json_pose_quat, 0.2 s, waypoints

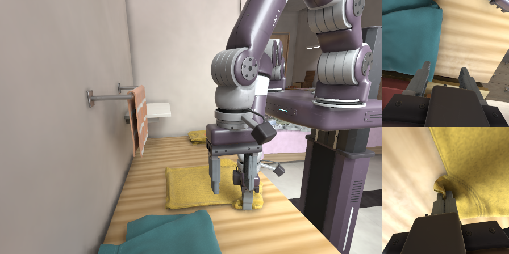R 315 174 794, 0 0 -100, -26 -97 0, 5. L 435 357 991, -1 0 -100, -100 0 1, 60. Base. Camera 567 709 1212, -14 -95 -26, -99 15 -3
{"right": {"position": [0.315, 0.174, 0.794], "rotation": [0.000, -0.992, 0.130, 0.001], "gripper": 0.005}, "left": {"position": [0.435, 0.357, 0.991], "rotation": [0.004, 0.705, -0.709, -0.002], "gripper": 0.060}, "base": [0.000, 0.000, 0.000]}

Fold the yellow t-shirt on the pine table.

{"right": {"position": [0.313, 0.172, 0.791], "rotation": [-0.002, -0.992, 0.130, 0.003], "gripper": 0.001}}
